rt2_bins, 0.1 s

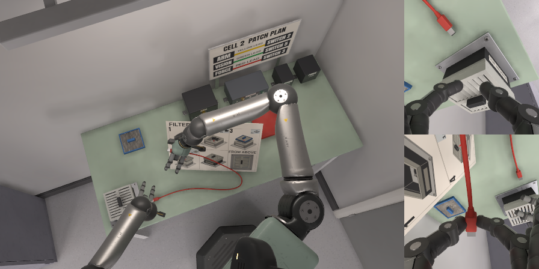R 581 -158 264, 31 24 -92, -61 79 0, 8, tips 0 -14 144, 23 85 142, 0 11 146, -23 78 145. L 557 108 133, 37 8 -93, -35 94 -6, 20, tips 0 19 144, 23 -98 133, 0 -18 147, -23 -98 133. Base. Camera 190 35 1620, 24 -23 -94, -74 -67 -3

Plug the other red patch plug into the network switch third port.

0 125 114 140 128 127 121 255 128 128 128 128 128 128 128 128 128 128 128 128 127 117 117 129 131 139 213 128 128 128 128 128 128 128 128 128 128 128 128 128 128 128
